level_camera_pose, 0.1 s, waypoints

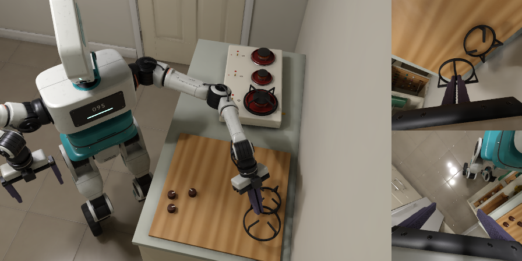R -515 1169 635, 0 100 0, 87 0 50, 128. L 232 1317 633, 27 87 -42, 83 1 55, 6. Base. Camera 1452, 0 80 60, 100 0 0
R371792409500600500587500550128 L558829408527587458583501555006 B500500500

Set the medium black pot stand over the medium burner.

L561820443536587466569500572000
